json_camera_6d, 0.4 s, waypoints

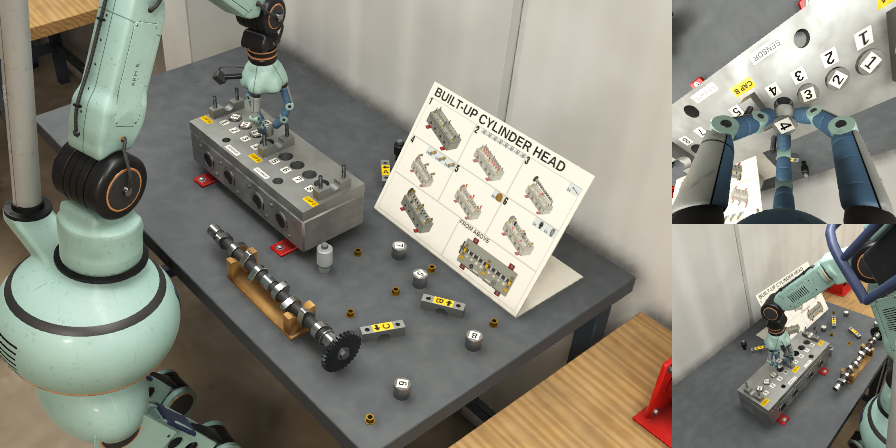R -147 -213 1853, -1 78 63, 37 -58 73, 24, tips 0 -19 147, 18 11 147, -18 10 147. Base. Camera 1988, 1 -78 -62
{"arm": {"position": [-0.147, -0.213, 1.853], "rotation": [-0.930, -0.236, 0.282, 0.368, -0.581, 0.726], "gripper": 0.024, "thumb": [0.000, -0.019, 0.147], "index": [0.018, 0.011, 0.147], "middle": [-0.018, 0.010, 0.147]}, "base": [0.000, 0.000, 0.000]}

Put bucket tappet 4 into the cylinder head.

{"arm": {"position": [-0.146, -0.193, 1.868], "rotation": [-0.930, -0.236, 0.282, 0.368, -0.582, 0.725], "gripper": 0.009, "thumb": [0.000, -0.005, 0.140], "index": [0.001, 0.000, 0.137], "middle": [-0.001, 0.001, 0.138]}, "base": [0.000, 0.000, 0.000]}
